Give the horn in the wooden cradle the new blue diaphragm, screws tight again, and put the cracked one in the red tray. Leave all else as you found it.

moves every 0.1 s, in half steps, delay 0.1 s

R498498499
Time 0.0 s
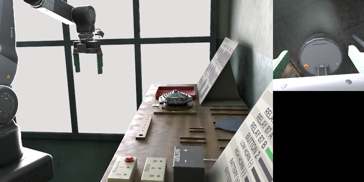C513 R447554567500600500586500448110e399455499

B501501498
B502503493
R500500500 B504506485
B506509478
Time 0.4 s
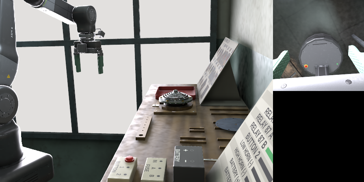C513 R449554566500600500584500446110e399455500

B507512471
R498500499 B509515464
B512518458
B514520452
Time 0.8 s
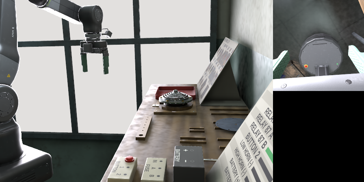C513 R457554565500600500578500438110e400455504

B515522446
B516524440
B518525435
B519527431
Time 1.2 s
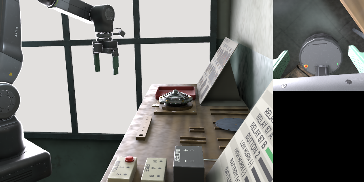C513 R470554561500600500565500424110e403455511

B520529428
B521530424
B523531422
B523532420
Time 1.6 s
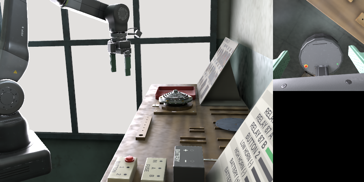C513 R485554552500600500546500411110e409455520

B523532419
B523533418
B523533418
B523532419
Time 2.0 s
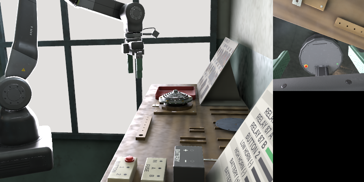C513 R499554539500600500522500403110e417455527

B523531420
B522531422
B521530425
B520529429
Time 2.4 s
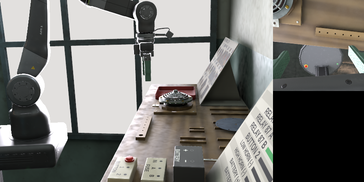C513 R509554524500600500498500400110e426455532

B519527432
B518525436
B516523442
B515521448
